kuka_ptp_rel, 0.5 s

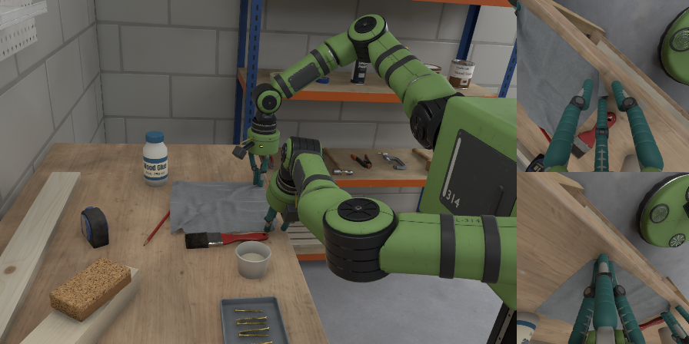R joints -16 115 -18 100 112 -54 108, 359 -508 12, 0 0 -100, -97 26 0, 5. L joints 77 -20 -91 75 -108 65 -20, 356 -292 19, 5 -43 -90, -89 39 -24, 33. Torso joints 713. Camera 558 530 538, -17 -89 -43, -99 15 7

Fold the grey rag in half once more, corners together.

R: PTP_REL {A1 0.21, A2 0.10, A3 -0.22, A4 0.21, A5 -0.03, A6 0.10, A7 0.12}
R: GRIP(1.2)
L: PTP_REL {A1 0.19, A2 -2.43, A3 0.35, A4 -3.71, A5 0.32, A6 -0.49, A7 -1.57}
L: GRIP(33.7)
